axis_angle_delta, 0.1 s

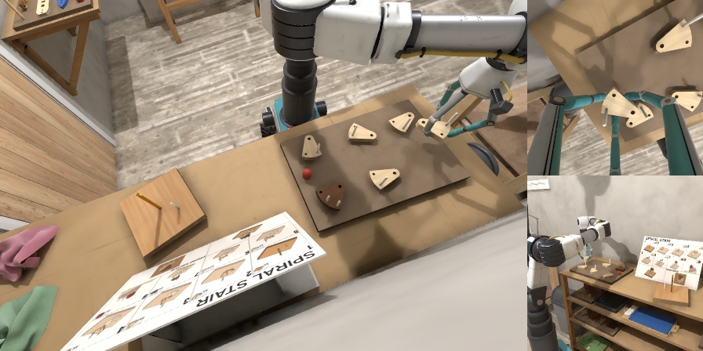R 532 229 81, 0 0 -100, -73 -68 0, 41, tips 0 -26 198, 23 14 199, -24 14 199. Base. Camera 828 -222 621, -44 -2 -90, 16 98 -10

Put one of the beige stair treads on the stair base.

position: 0.0 -0.4 3.0; rotation: -0.72 0.69 -0.06 0.1; gripper: 2.6; thumb: 0.0 1.7 -0.4; index: -2.6 -1.4 -0.9; middle: 2.7 -1.5 -1.0
base: 0.0 0.0 0.0
